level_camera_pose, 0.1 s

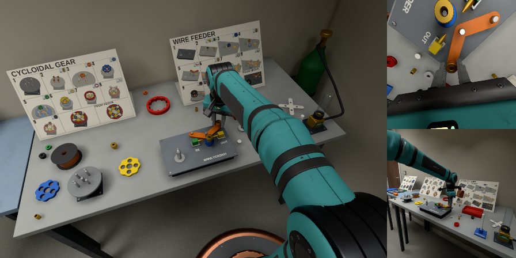R 60 665 586, 0 100 -1, -95 0 31, 24. Camera 734, -5 76 64, 100 6 0
R515666396500600499405500531024

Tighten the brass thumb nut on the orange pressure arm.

R515666397500600500439500580000
